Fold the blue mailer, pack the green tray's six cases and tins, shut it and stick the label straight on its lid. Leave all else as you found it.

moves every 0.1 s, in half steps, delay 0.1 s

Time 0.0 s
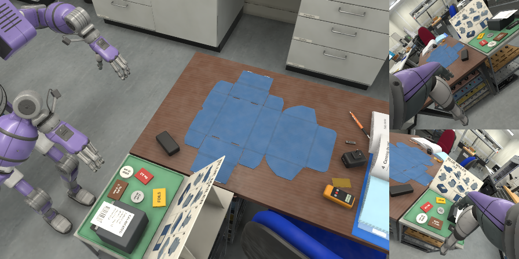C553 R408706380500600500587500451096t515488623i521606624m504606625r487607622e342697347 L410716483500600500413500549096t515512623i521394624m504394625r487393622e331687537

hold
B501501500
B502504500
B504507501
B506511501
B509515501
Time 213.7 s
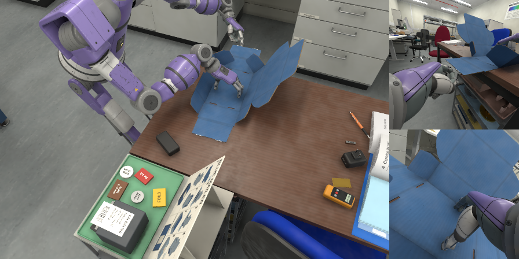C553 R526754490503600499596497471089t515495624i521599626m504598626r488600621e447717445 L537767578476573436417518552000t533422595i529391621m505460564r490463559e475705591

L492510481
hold
hold
hold
L502476498497508494500
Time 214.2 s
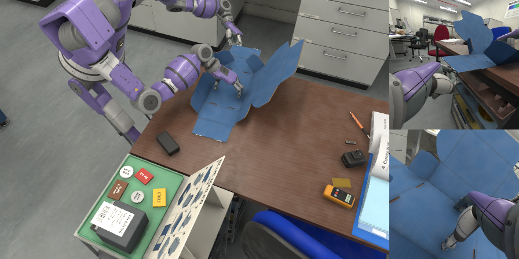C553 R526754490502600500596498471089t515495624i521599626m504599625r488600621e447717445 L535769574476573436417518552000t533422595i529391621m505460564r490463559e471707590

Rm500501501 L504454496493514489500
L510444497490518485500
L513446495488520484500
L513446489488520484500i500499500
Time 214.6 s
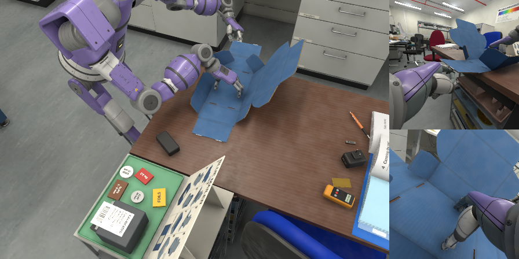C553 R526754490502600500596498471089t515495624i521599626m504599625r488600621e447717445 L536760573476572435424528559000t533422595i529391621m505460564r490463559e473705591

L510446481490520485500
L509448473492518485500
L508452469491516487500i500499500
Rm500501500 L502458462493514489500
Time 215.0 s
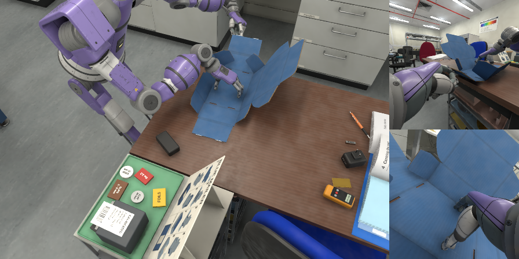C553 R526754490502600500596498471089t515495624i521599626m504598626r488600621e447717445 L538750570475571434435538566000t533422595i529390622m505460564r490463559e475705591

L497462453495512489500
L492470449497508494500i500498499e472510501
L488476446i501498499
L488482444500500500500
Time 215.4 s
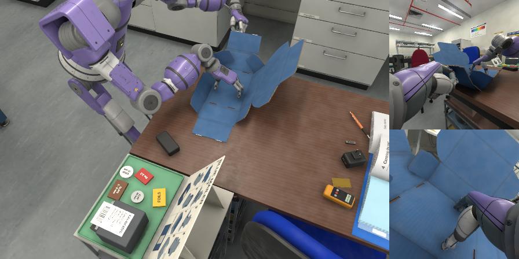C553 R526754490502600500596498471089t515495624i521599626m504599625r488600621e447717445 L538742561474570434444545569000t533422595i528390622m505460564r490463559e471706591

L489490442i501499499
L489498440502500498500
L489506442506500497500
L490516444511500495500i501500500
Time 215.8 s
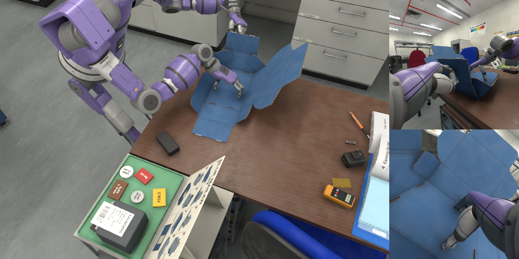C553 R526754490502600500596498471089t515495624i521599626m504599625r488600621e447717445 L535740548475572435444544570000t533422595i529389621m505460564r490463559e464710589

L492522451511500495500
L494516469
Rm500501501 L497508488
Li500501501
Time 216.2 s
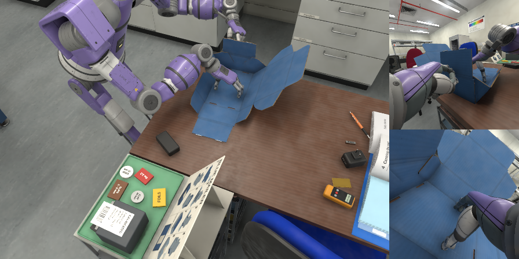C553 R526754490502600500596498471089t515495624i521599626m504599625r488600621e447717445 L533743540477576439445542572000t533422595i529389621m505460564r490463559e461712587

hold
Rt502501500 L502502502500498502500i500502501
L504506517499492510500i500501500
L505508529496486518500
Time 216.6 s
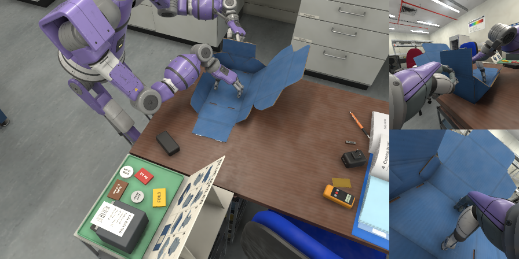C553 R526754490502600500596498471089t515495624i521599626m504599625r488600621e447717445 L533743540477575438444541572000t533422595i529390622m505460564r490463559e461712588

L508512533495482522500
L511514527495480522500
L514514522497480522500
L514518520497480524500
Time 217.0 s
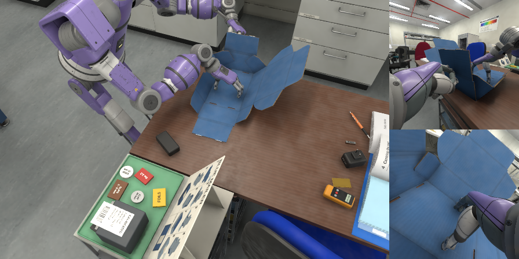C553 R526754490502600500596498471089t515495624i521599626m504599625r488600621e447717445 L535745546474569433429534562000t533422595i529391621m505460564r490463559e460712588

Rt502502501 L518522516497482524500
L523524513497482524500
L530522505499482524500
L536518498499484524500
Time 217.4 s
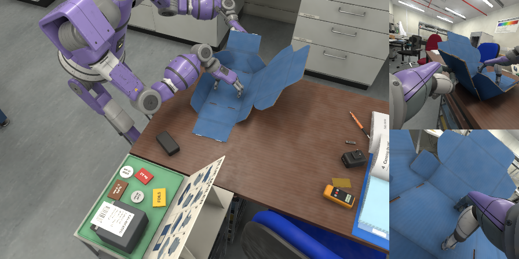C553 R526754490502600500596498471089t515495624i521599626m504599625r488600621e447717445 L538749549472564428418524552000t533422595i529390621m505460564r490463559e462711588

L546510487501486526500
Rt502502500m500501500 L551504480503490529500
L556500472505492527500
L558500469505492525500
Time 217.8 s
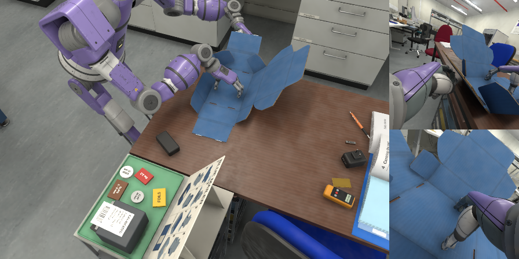C553 R526754490502600500596498471089t515495624i521599626m504599625r488600621e447717445 L547751546467558425410505544000t533422595i529390621m505460564r490463559e473710586

L558500467503492523500
L556500468503494523500
L558500469504494521500
L556498468504494519500
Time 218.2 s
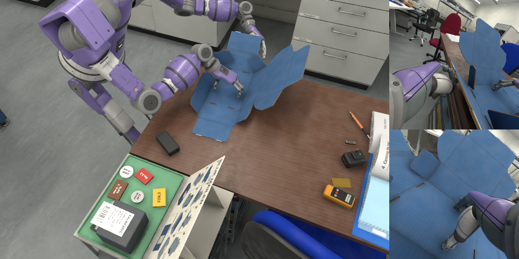C553 R526754490502600500596498471089t515495624i521599626m504599625r488600621e447717445 L559750539461553425409488540000t533422595i529390621m505460564r490463559e486707580

L537500478
Rt502503501 L515500492
hold
Rt502504501
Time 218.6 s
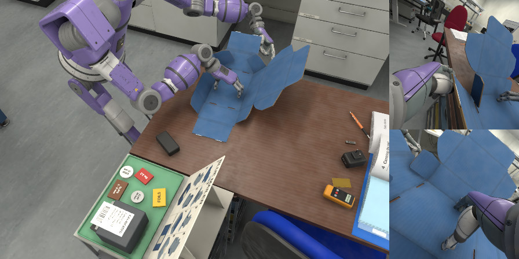C553 R526754490502600500596498471089t515495624i521599626m504599625r488600621e447717445 L565750536459551425409482537000t533422595i529390621m505460564r490463559e492705577

hold
Lt500506508i498500501m500501504r500500501
Rt502504501 Lt497528524i496502502m500500523r500503514
Lt491556531i494504502m499474552r499491545
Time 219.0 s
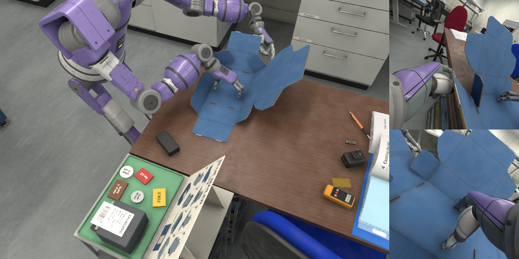C553 R526754490502600500596498471089t515495624i521599626m504599625r488600621e447717445 L565750536459552425409482537000t533425599i528390622m505461566r490463559e491706577

Rm500500501 Lt485578521i494504502m499441555r497453561
Rt503505501 Lt487559508m499442537r498436548
Lt490539498m500461511r499445520
Lt495517497m500481500r500473501
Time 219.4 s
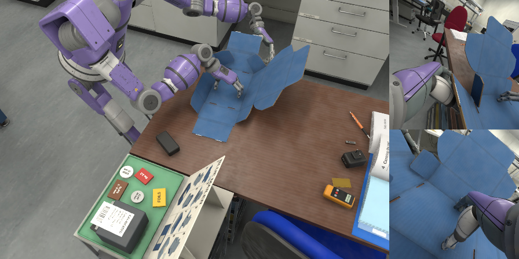C553 R526754490502600500596498471089t515495624i521599626m504599625r488600621e447717445 L565750536459552425409482537089t518503625i521394624m504404626r488408624e491706577

Lt497509498m500489499r500486498
Lr499491499
hold
R495516495
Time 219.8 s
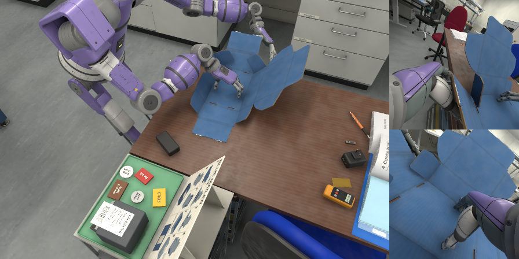C553 R526754490502600500596498471089t515495624i521599626m504599625r488600621e447717445 L565750536459552425409482537096t515512623i521394624m504394625r488394622e491706577

R494492497
R494464497m500499501
R494440497500502496500t500501500e509490491
R490434497502502496500t498497500m500499500
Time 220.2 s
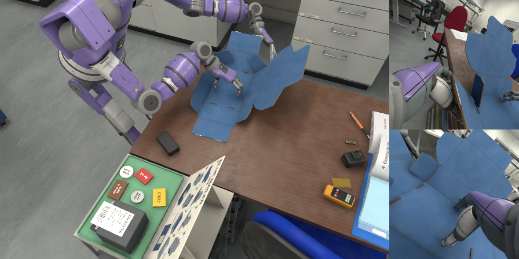C553 R525748490503600500595497470084t518500625i521599626m504599626r488600621e448716444 L565750536459552425409482537096t515512623i521394624m504393625r487393622e491706577

R492460497t498496499m500500499
hold
R500500500500500500500t499498499
hold
